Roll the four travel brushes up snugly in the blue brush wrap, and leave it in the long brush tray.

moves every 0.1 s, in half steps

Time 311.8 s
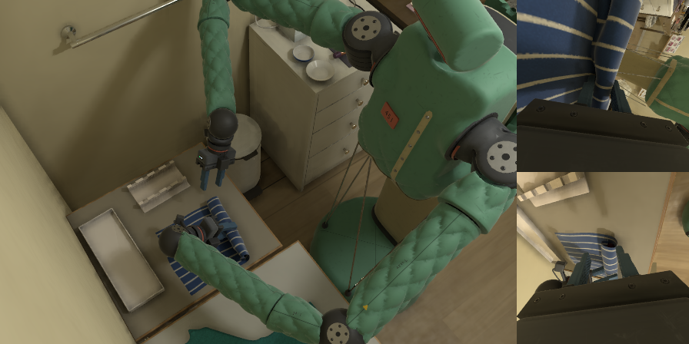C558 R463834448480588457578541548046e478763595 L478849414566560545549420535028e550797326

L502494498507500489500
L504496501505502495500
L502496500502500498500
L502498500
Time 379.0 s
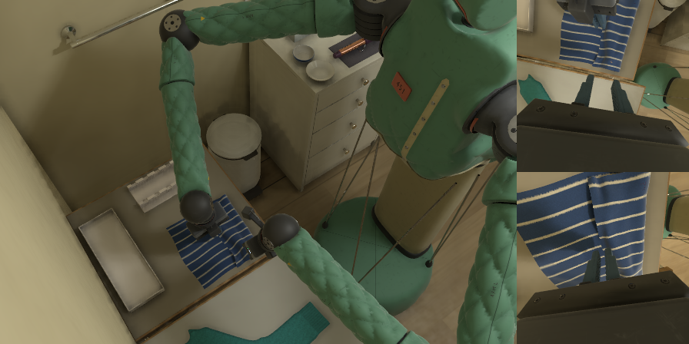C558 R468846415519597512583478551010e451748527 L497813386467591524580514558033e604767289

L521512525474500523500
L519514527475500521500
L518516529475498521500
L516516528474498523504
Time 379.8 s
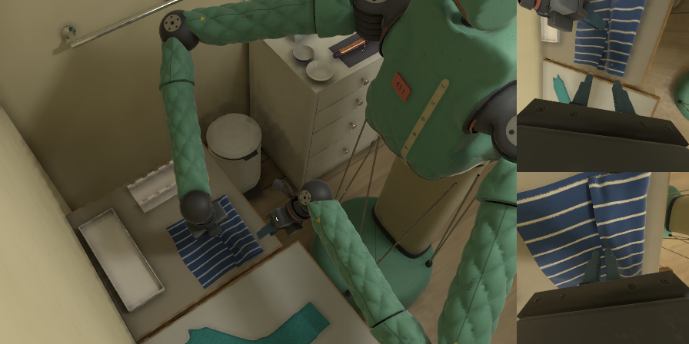C558 R468846415519597512583478551010e451748527 L505818399439579492568557547037e597779297

L515518532478492524500
L517518535478492524500
R504498501 L518518537478494524500
R504500501 L516518538476494525504e467538546
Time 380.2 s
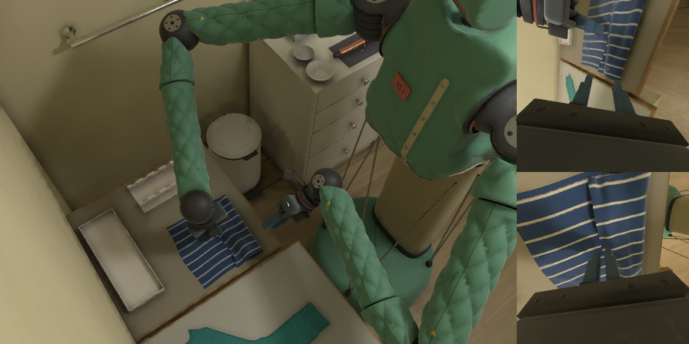C558 R468846415519597512583478551010e451748527 L508822407427564477554575539037e592789306

R504502501 L512518538478492526500e462534549
R504502501 L511518540478492526500
R506504501 L508522537478492524500
R506504501 L506524538478494524500
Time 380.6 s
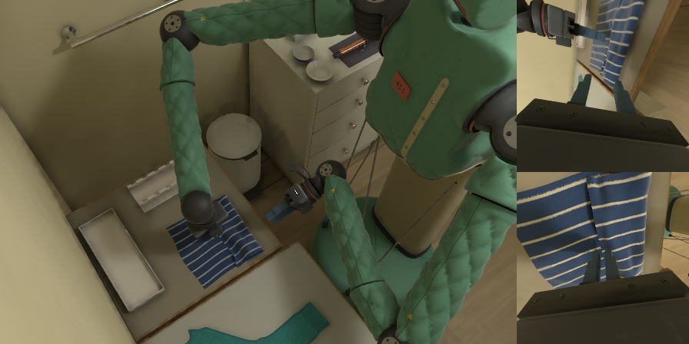C558 R468847415519597512583477551010e451749527 L511827417418545463536589528041e584798318

R504504501 L501524539478494524500e475540558
R504504501 L497526538480492524500e500560562
R506504501 L496538542480492524500e527580570
R506502501 L494544544482494525500e539582572
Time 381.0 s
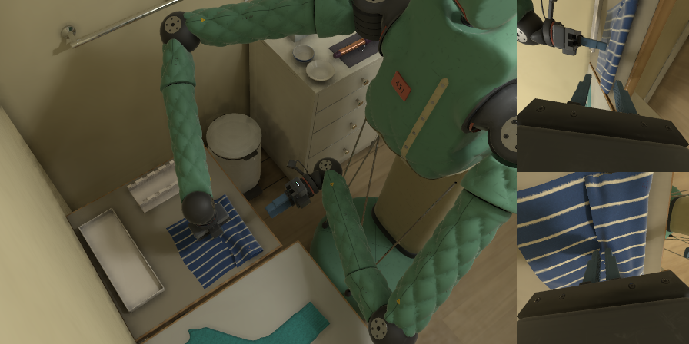C558 R469849416519597512583477551010e452750527 L511836428414520453516598513041e583811332

R504500501 L491544541484496525500e535572570
R502500500 L490536533484496523500e528556558
L489530522488498516500e523540542
R502498498 L489520512494500509500e519524527
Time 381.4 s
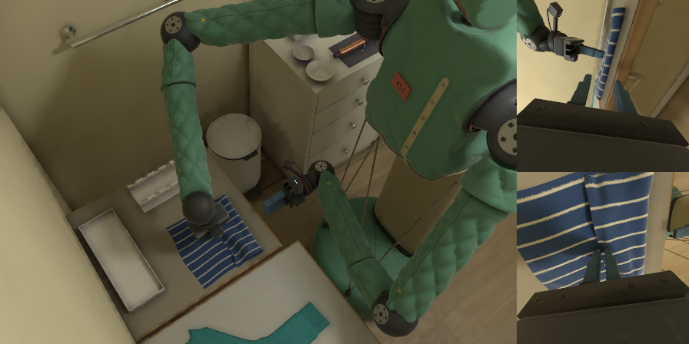C558 R469850416519597512583478551010e452750527 L509844435414503449502600504041e590824345

L491512502e519516515
L494504499499500504500e517512508
Le509506504
hold
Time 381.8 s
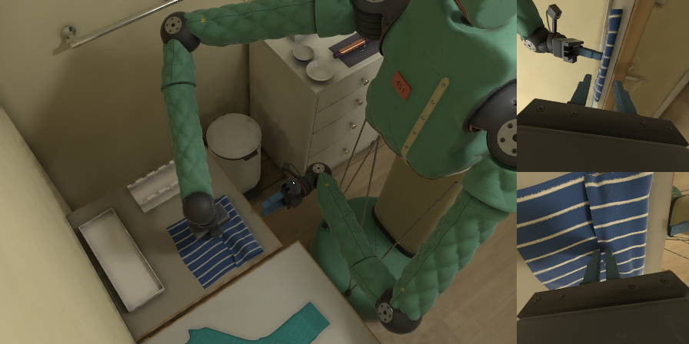C558 R469850416519597512583478551010e452750526 L508845435414501449499600503041e594827347

R502498500
L500498500
hold
L500496498e508504500
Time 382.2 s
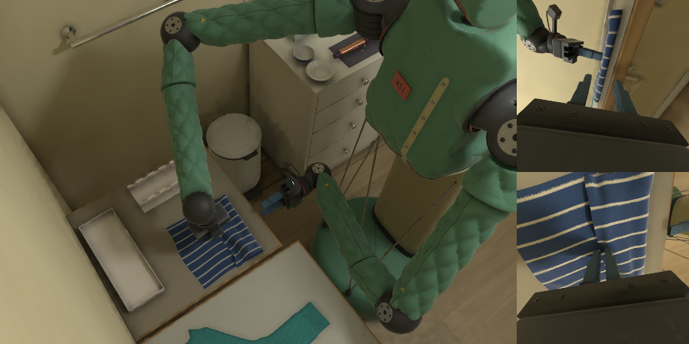C558 R469850416519597512583477551010e452750526 L507845435414501449499600503041e594827348

L499496496e518510502
L499496496e522512503
L498498498e521512505
L497498497e519512506
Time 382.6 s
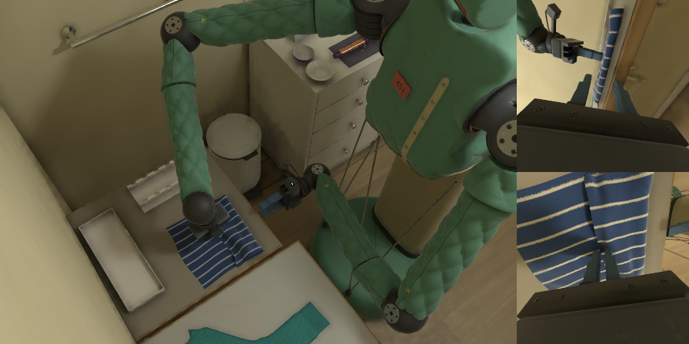C558 R469850416519597512583478551010e452750526 L506845434414501449500600503041e598829348

L495496497e519512506
L497496497e519512506
L497496497e517510506
L497496495e508504502
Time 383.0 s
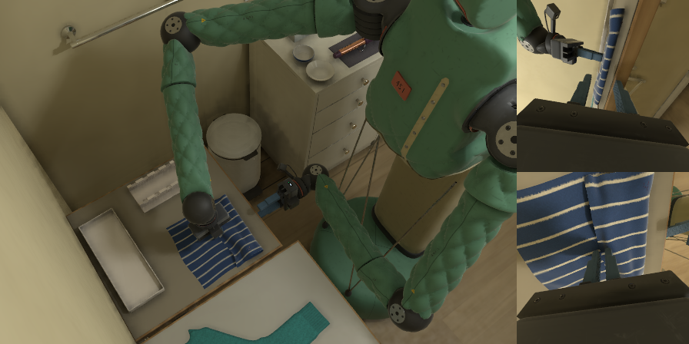C558 R469850416519597512583478551010e452750526 L505845433414501449500600503041e603832350

L497496495
L502496498
hold
hold
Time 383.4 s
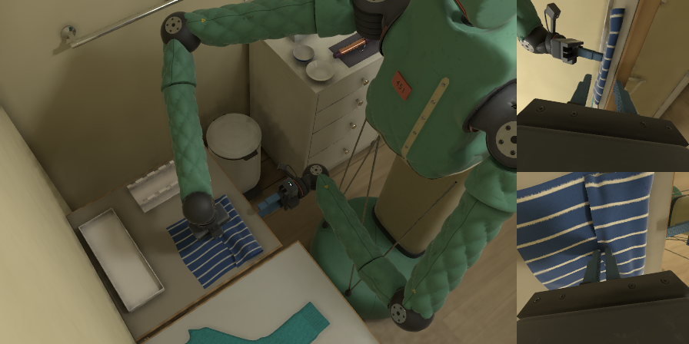C558 R469850416519597512583477551010e452750526 L505845433414501449500600503041e603832350

hold
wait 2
R500496502500500502500 L502498500500500500500
R497496505497500503500 L504498501
R496498507497500503500 L504500501500500498500
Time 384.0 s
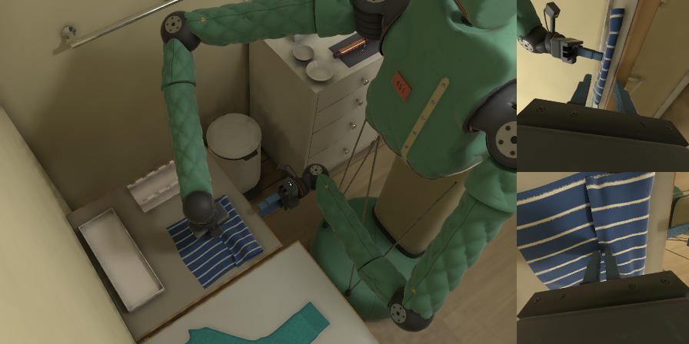C558 R468850416518598511583479552010e452750528 L505845433414501449500600503041e603832350

R494498509497500503500 L504500501
R494498509497500505500
R494496507 L504498499
R499496504500500502500
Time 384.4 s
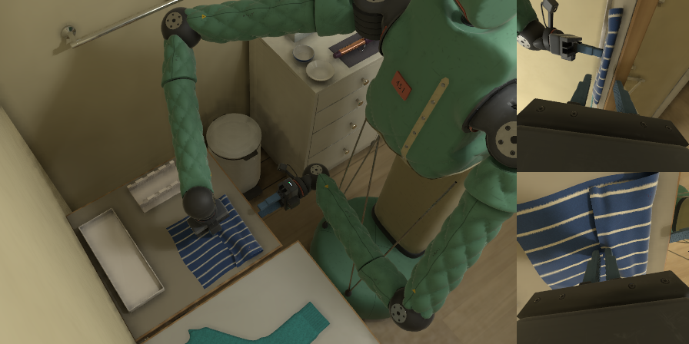C558 R467850418515598509584482552010e452749530 L505845433414502449501600503041e604832350

hold
R502498498
hold
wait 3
R502500500
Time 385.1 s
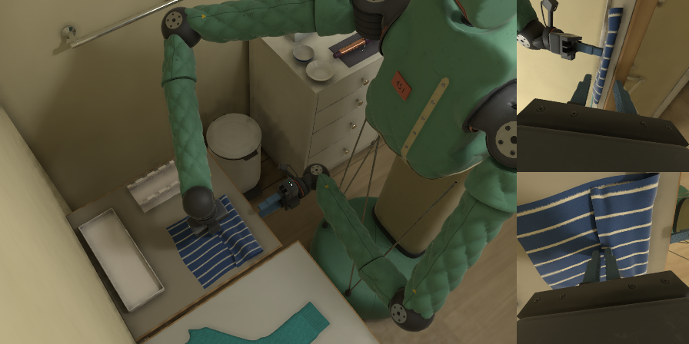C558 R466850418515598509584482552010e452749530 L506845433414502449501600503041e604832350

R502504500
R504504499
R504504499
R502504500
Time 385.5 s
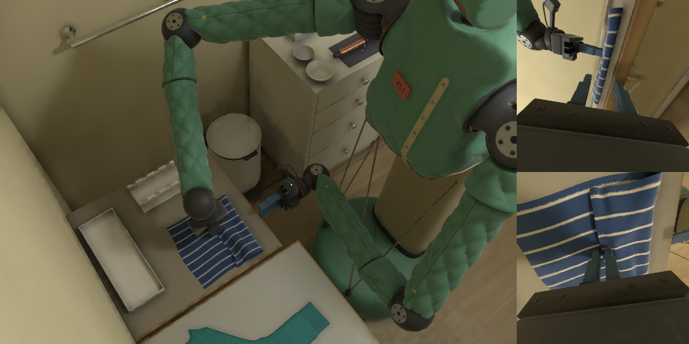C558 R467851418515598509584482552010e452750530 L506845433414502449501600503041e604832350

R502504500
R504502499
R504502499
R502504500
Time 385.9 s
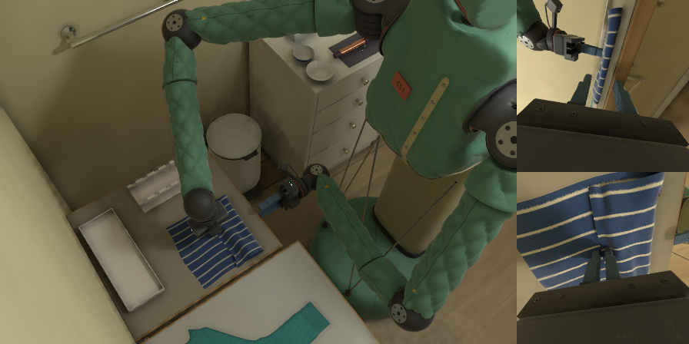C558 R467852418515598509584483552010e452751530 L506845433414502449501600503041e604832350

R502496500
hold
hold
hold
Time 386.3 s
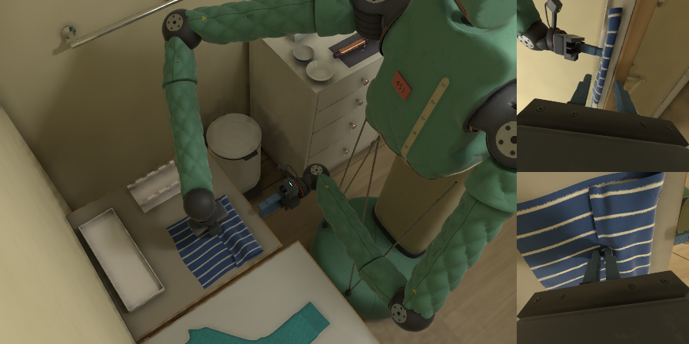C558 R466852418515598509584482552010e452751530 L505845433414502449501600503041e604832350

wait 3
R502498500
R502500500
hold
R504500501
R506500501
R507500504
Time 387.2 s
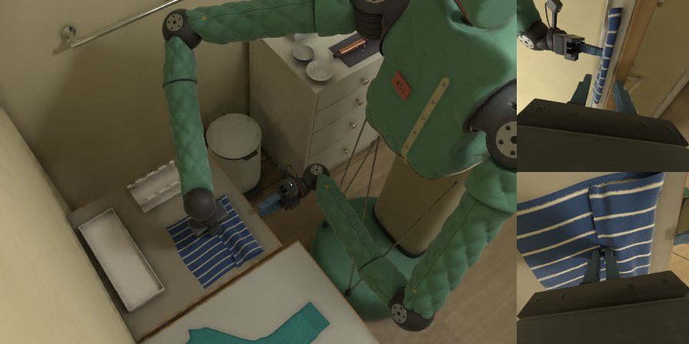C558 R467852418515599509584483552010e452751530 L506845433414502449501600503041e604832350

R511500505
R513500505
R515498507
R517498508
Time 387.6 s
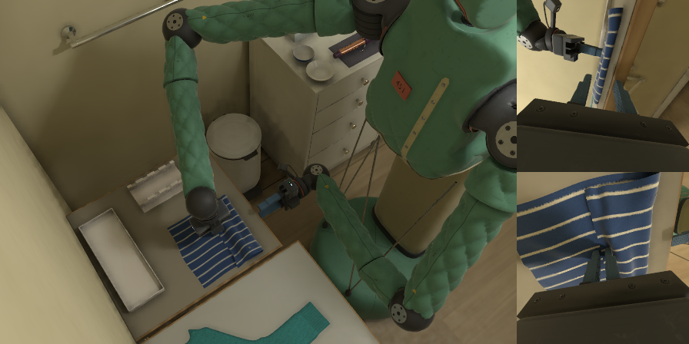C558 R468852419515599509584483552010e453751531 L506845433414502449501600503041e604832350

R517498508
R515498507
R515498507
R517498508
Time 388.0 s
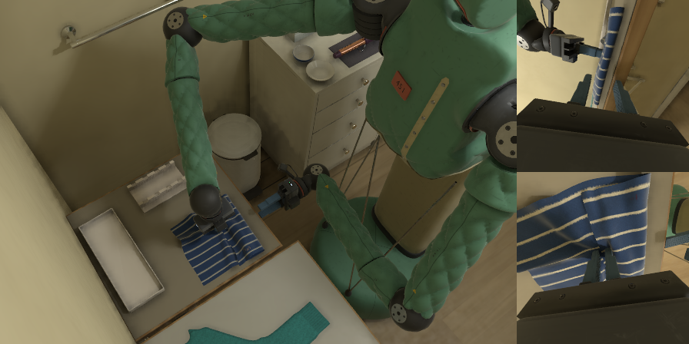C558 R471852421515598509584483552010e453751532 L506845433414502449501600503041e604832350

R517496508
R517496508
R515498507
R515498507
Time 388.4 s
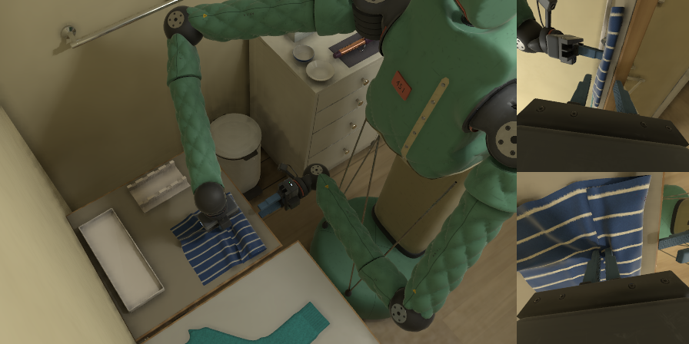C558 R474852423515598509584483552010e453751534 L506845433414502449501600503041e604832350

R517498508
R517498508
R515498507
R515498507
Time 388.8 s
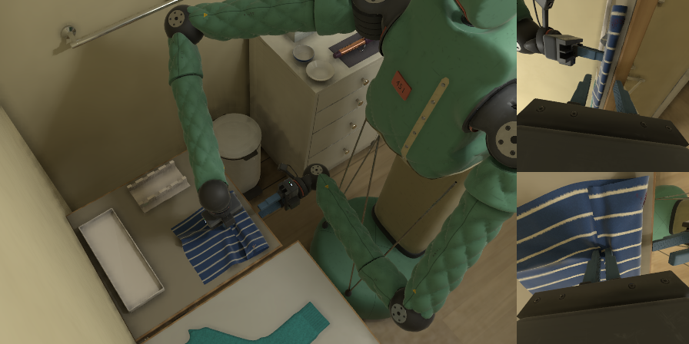C558 R476852424515598509584483552010e453752535 L506845433414502449501600503041e604832350

R513498507
R513498505
R511498505
R509498504
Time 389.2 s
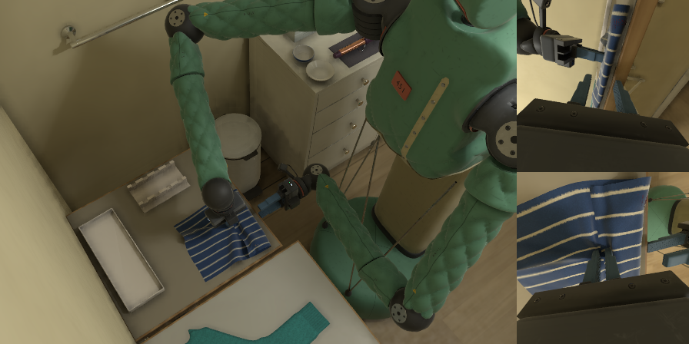C558 R479852426515598509584483552010e454752536 L506845433414502449501600503041e604832350

hold
hold
R504498501
hold
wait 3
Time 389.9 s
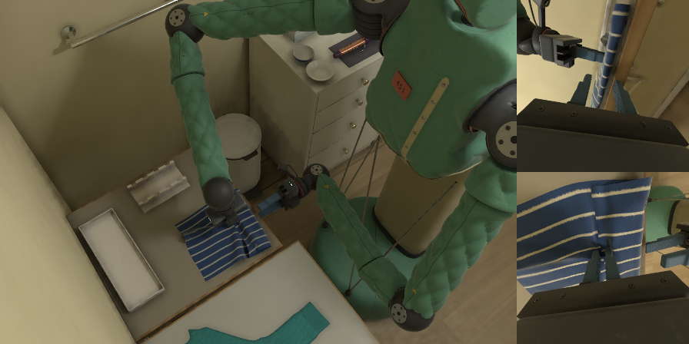C558 R479852426515598509584483552010e454752537 L506845433414502449501600503041e604832350

R506498501
R508498502500498500500
R509498504
R511498505500498502500
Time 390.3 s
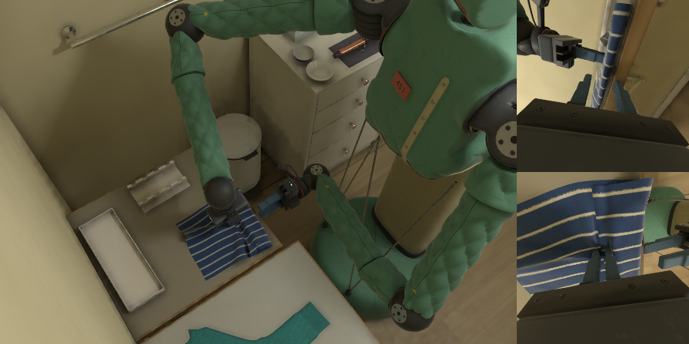C558 R480852427515599509583483553010e454752537 L506845433414502449501600503041e604832350

R513498505500496502500
R513498505
R513498507500496502500
R513498507500496502500
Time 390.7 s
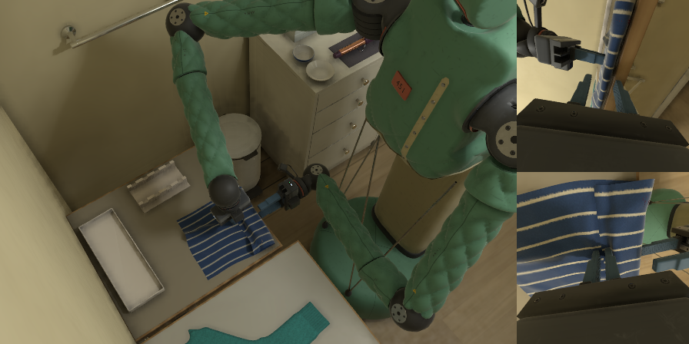C558 R482852428513599509582484555010e454752538 L506845433414502449501600503041e604832350

R515498507500496502500
R515498507500496500500
R515498506500494500500
R513498505500496502500
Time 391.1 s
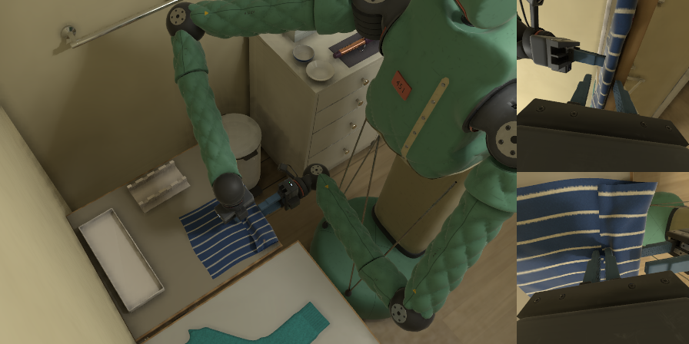C558 R485852429512599509580485558010e454752539 L506845433414502449501600503041e604832350

R511498505500496502500
R511498505
R511498505500498500500
R511498505500498502500
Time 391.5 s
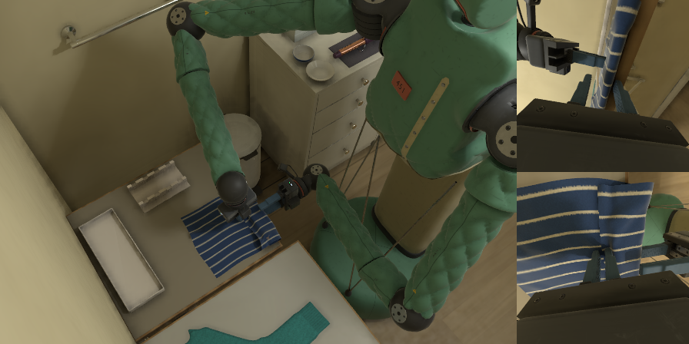C558 R487852430511599509579486560009e455752539 L506845433414502449501600503041e604832350

hold
R504498501500498500500
hold
hold
hold
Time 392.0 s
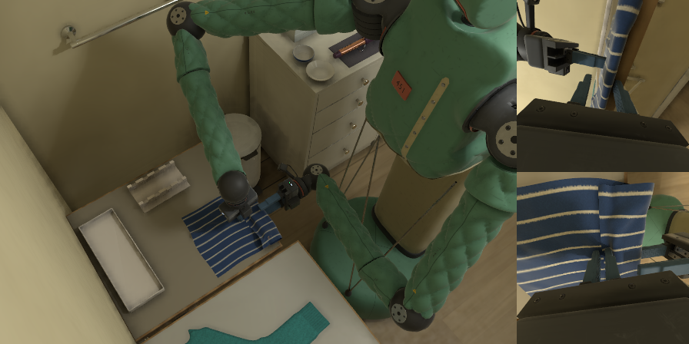C558 R487852430511599508578486561010e455752540 L506845433414502449501600503041e604832350

R506498501
R507498504500502500500
R509498506
R511498507
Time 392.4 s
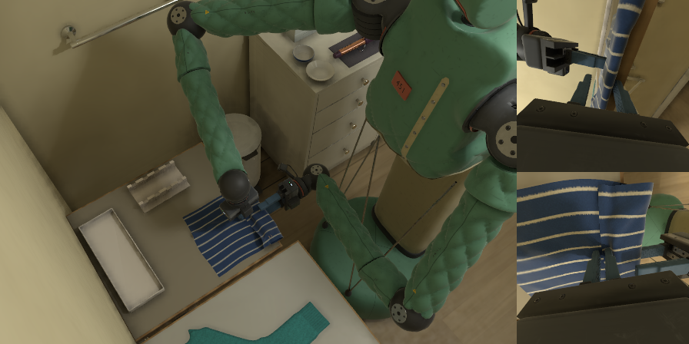C558 R488852431511599508579486560009e455753540 L506845433414502449501600503041e604832350

R513498505
R513498505500502500500
R513498507
R513498507
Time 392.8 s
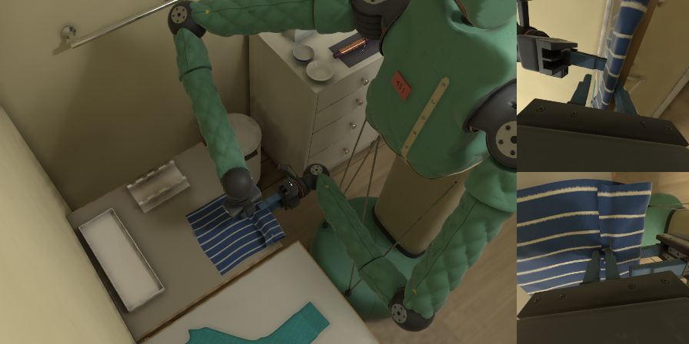C558 R490852432511599508579486559010e455753541 L506845433414502449501600503041e604832350

R513498507
R511498507502502500500
R510498509
R511498507500502500500
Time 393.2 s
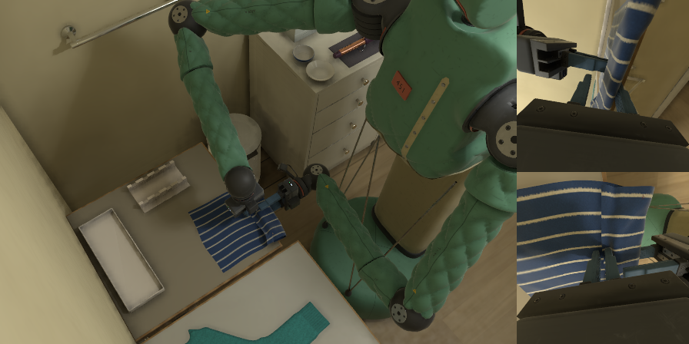C558 R492852434511599509580486558010e455753542 L506845433414502449501600503041e604832350

R511498507
R509496504
R509496504
hold
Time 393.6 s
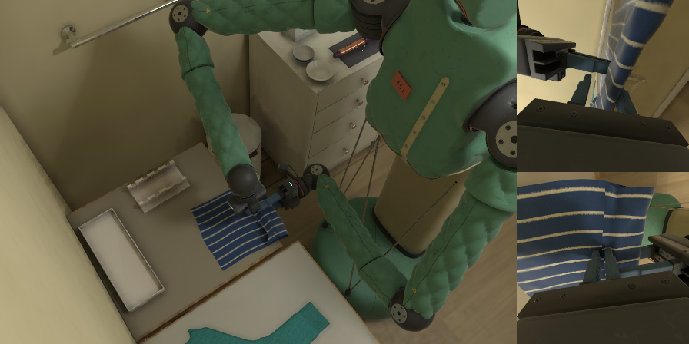C558 R493852435511599508580486558010e456754543 L506845433414502449501600503041e604832350

R504498501
hold
hold
hold
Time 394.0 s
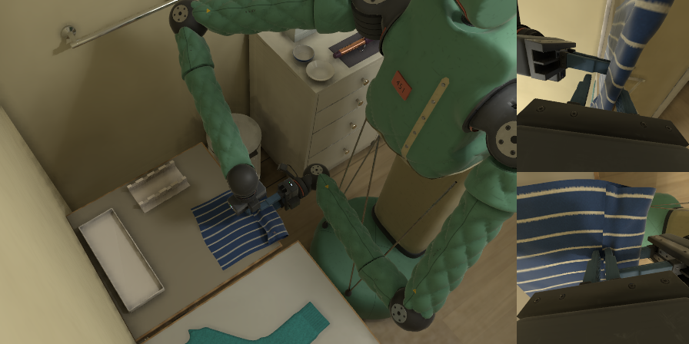C558 R494852435511599508580486558010e456754543 L506845433414502449501600503041e604832350

hold
hold
L502500498500500500496
L502502498
L502504498500500500496
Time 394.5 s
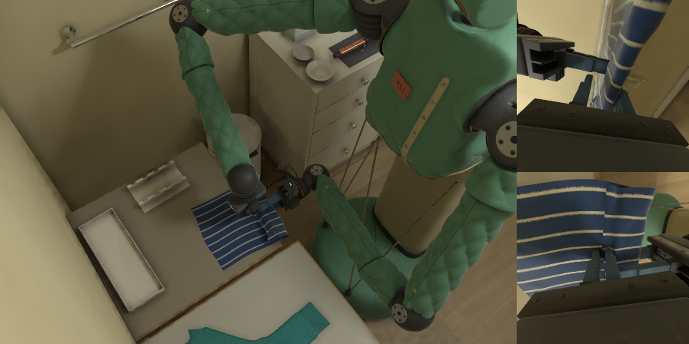C558 R494852435511599508580486558010e456754543 L506846433414502449501600503033e604832350

L502504500
L502504500500500502496
L502502498
L502500498500500500496
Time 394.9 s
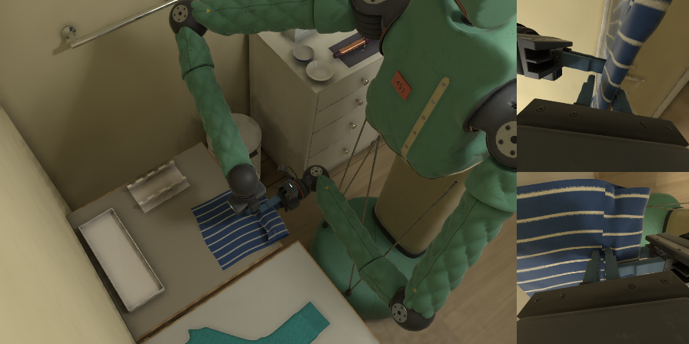C558 R494852435511599508580486558010e456754543 L506847433414502449500600503026e604833350

hold
L502496500500500500496
hold
L502496498500500500496
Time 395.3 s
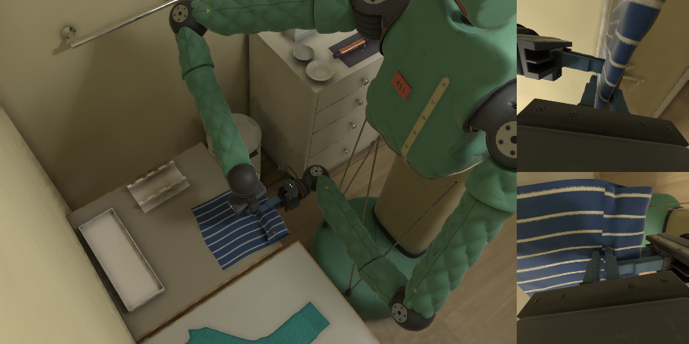C558 R494852435511599508580486558010e456754543 L506847433414502449501600503018e604833351

hold
L502498498502500500496
hold
L502498500500500502496
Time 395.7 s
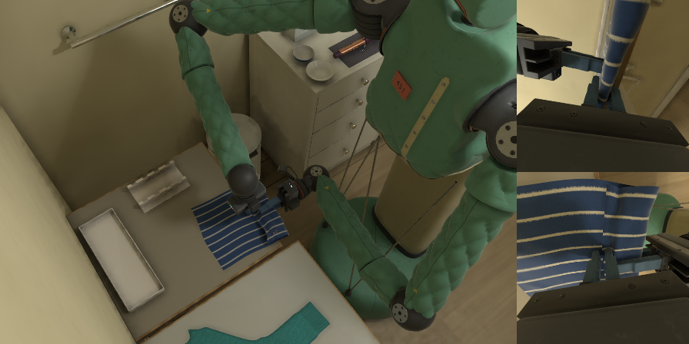C558 R494852435511599508580486558010e456754543 L506847433414502449501600503015e605833350

hold
L500496498500500500500
hold
hold
R504498501 L502498500
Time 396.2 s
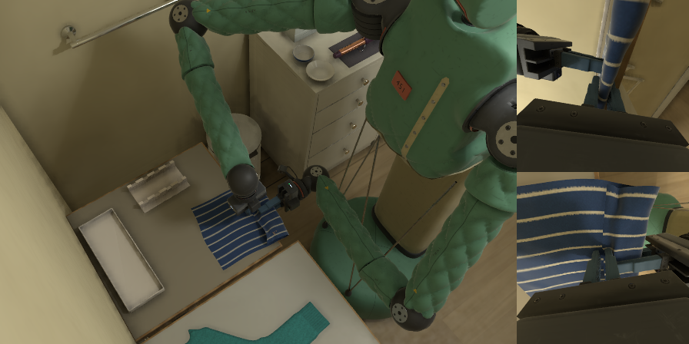C558 R493852435511599508580486558010e456754543 L505847433414502449501600503015e604833350

hold
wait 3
R500492500
R498484500500502500500
R496472499
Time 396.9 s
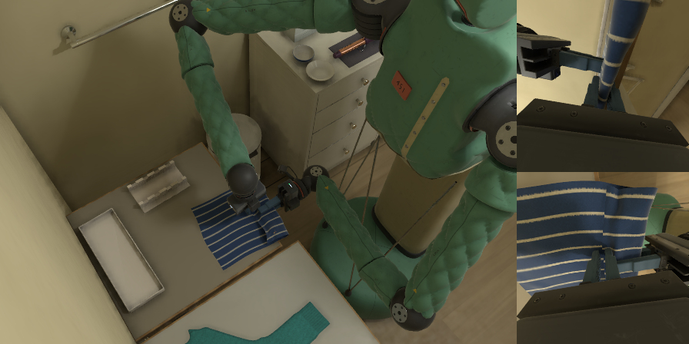C558 R493851436511599508581486557010e456753544 L505847433414502449501600503015e604833350

R490462498500504502504
R485456501500504502500
R481452504499504504507
R474446506497506505500
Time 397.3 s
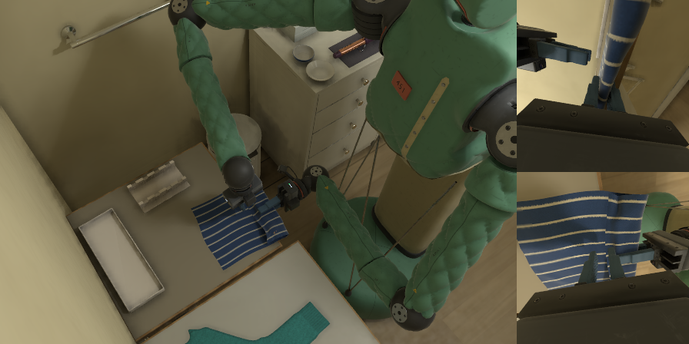C558 R490842436510599507582488555020e456749547 L505847433414502449501600503015e604833351

R467440509497506505506
R467444511497504505500
R464450512497504505507e502466529
R460452513496502507500
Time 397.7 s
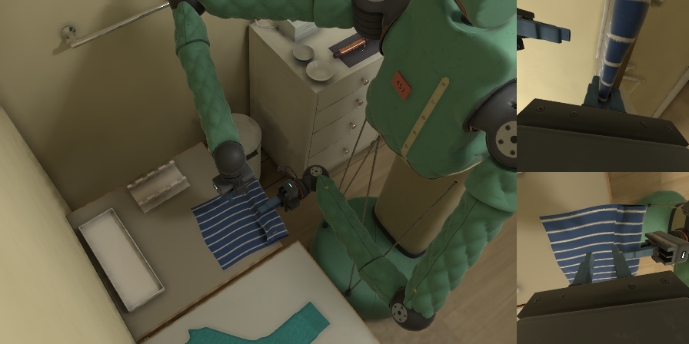C558 R482831439506600504585493552033e456741554 L505847433414502449501600503015e604833350

R459454511496500507503
R465462510497500505500
R475472509497500505500
R488486506
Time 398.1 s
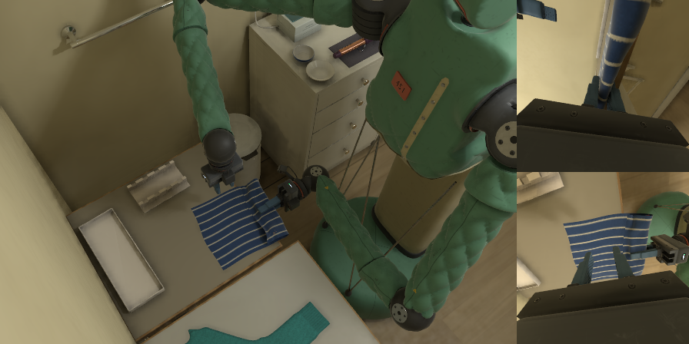C558 R474823441502600501585498552036e458737561 L505847433414502449501600503015e604833350

R498494502
hold
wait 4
R504498499
hold
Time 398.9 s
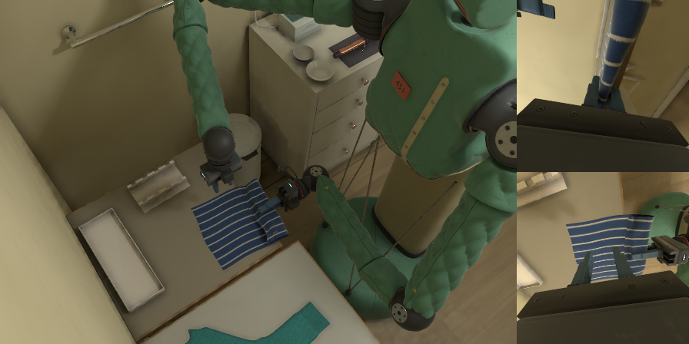C558 R473822441501600501585499552036e458736561 L505847433414502449501600503015e604833350

hold
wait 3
R506496499500500498500
R511498496497502495500
R520500492494504492500
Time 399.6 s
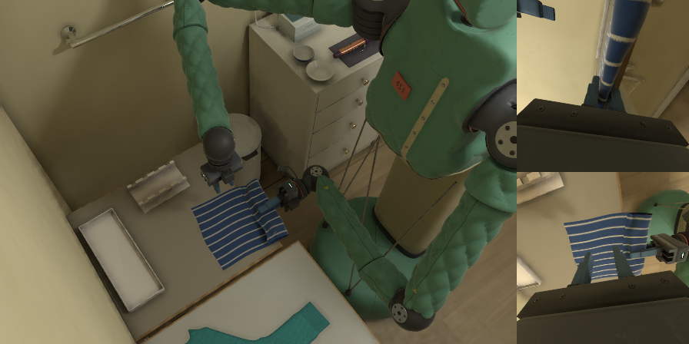C558 R475823441504600499586497552036e458737561 L505847433414502449501600503015e604833350

R529502488492504490500e500502500
R537500484489504485500e502502500
R543500481486506480500e505506505
R552500479485510478500e504510509
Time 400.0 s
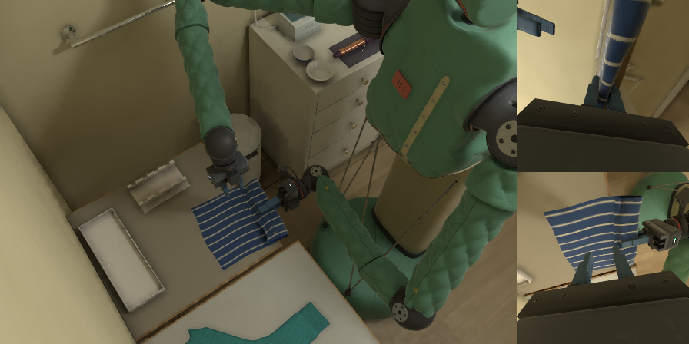C558 R483824437516598490587491548036e459737562 L505847433414502449501600503015e604832351

R559496475481512473500e506512512
R564490472478516468500e509514514
R565482468477518466500e509512516 L502496498
R566478464475520464500e511514517 L504498499502500500506
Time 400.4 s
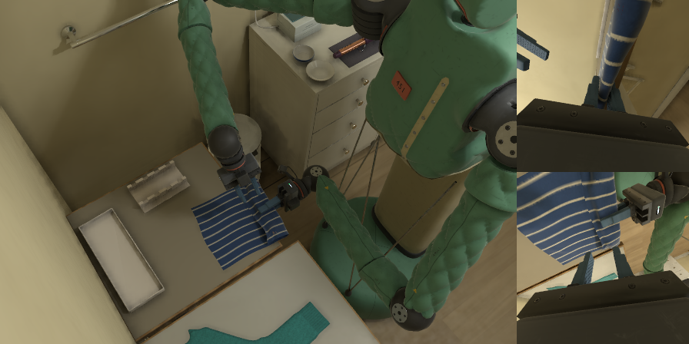C558 R494823432533591475589479541036e460739565 L505847433414502449501600503015e604833350

R565470459474526461500e512514519
R559462458474530461500e512514519
R553456457472532459500e514518522 L502500500
R543450456473536455500e515516524
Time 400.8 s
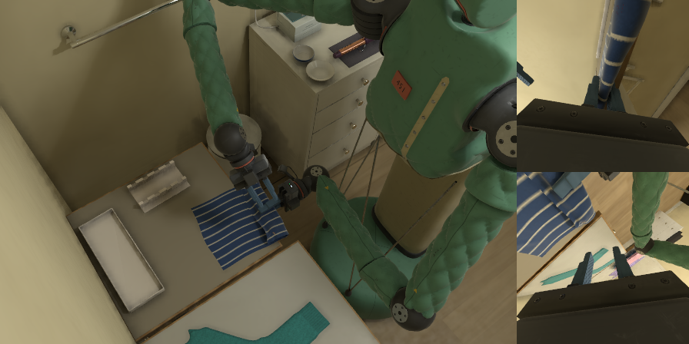C558 R508815422550568447586457526036e463742569 L505847433414502449501600503015e604833350

R530446458476540453500e515516524
R518444459477544456500e517518524
R505442460478548454500e518520527
R487444466480552454500e519518527
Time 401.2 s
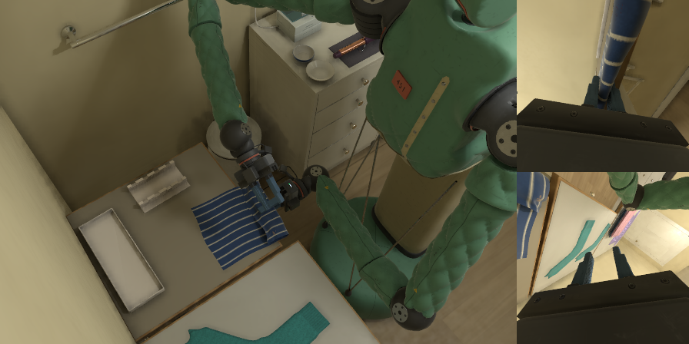C558 R511805414547541421573432508036e466744574 L505847433414502449501600503015e604832350

R471454473482554455500e520520527
R457460480486556456500
R447470488489558459500
R441484499493558459500e522526528
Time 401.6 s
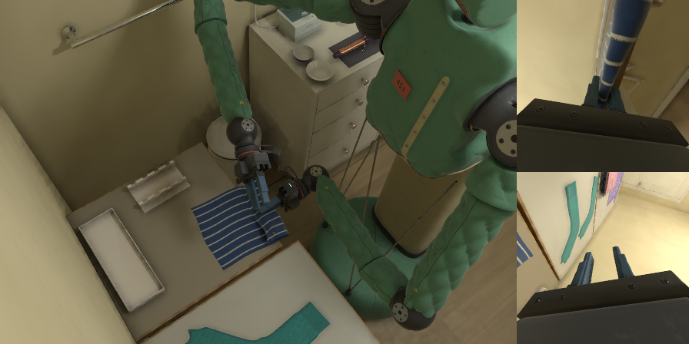C558 R501798411519521404547412490036e469745579 L505847433414502449501600503015e604832350

R436494510497558460500e524524528
R433506522498560463500
R431516533502560466500
R435528543505558468500
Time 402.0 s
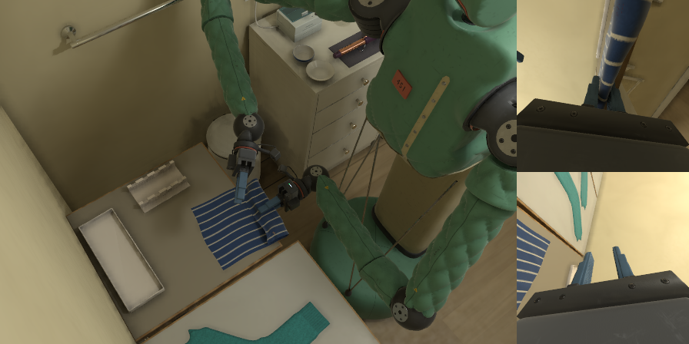C558 R487800417482521404513404476036e474748585 L505847433414502449501600503015e605832350

R441534550509556469500
R445542559511554472500e518510520
R452544565512550474500e518510520
R464548568514548476500
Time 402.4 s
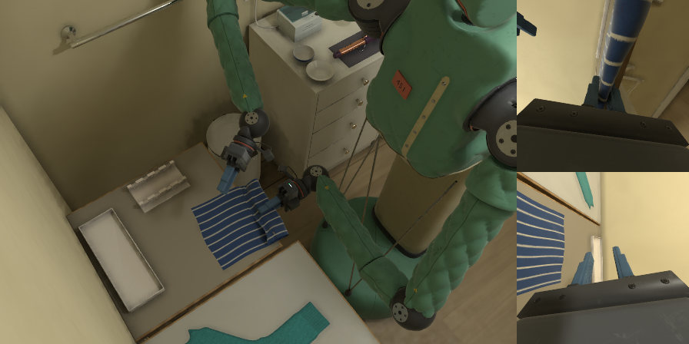C558 R478809428456533416486406470036e477749590 L505847433414502449501600503015e604833350

R474544570515544479500
R480542569517540481500
R487540567516536483500
R492534562516532485500
